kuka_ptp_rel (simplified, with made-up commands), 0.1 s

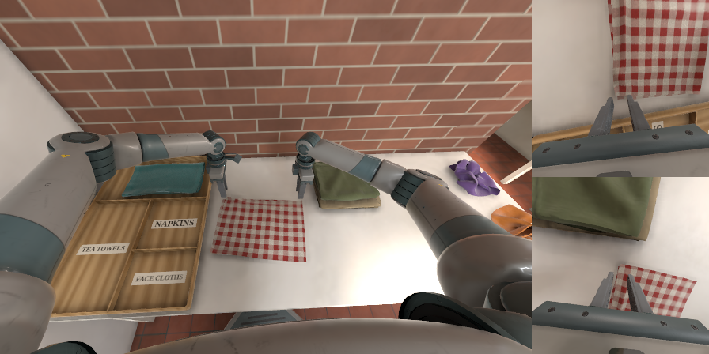R joints 53 33 -67 87 64 -92 142, 599 -214 873, -11 1 -99, -99 7 11, 32. L joints 78 20 -109 73 90 -69 -40, 645 122 873, -11 1 -99, -99 7 11, 32. Torso joints 860. Base. Head -7 51. Camera 133 -9 1580, 63 -7 -78, -11 -99 0

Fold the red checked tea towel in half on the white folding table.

R: PTP_REL {A1 0.12, A2 0.00, A3 -0.17, A4 0.28, A5 -0.13, A6 0.00, A7 -0.67}
L: PTP_REL {A1 0.07, A2 0.22, A3 -0.03, A4 0.58, A5 -0.28, A6 0.19, A7 0.91}
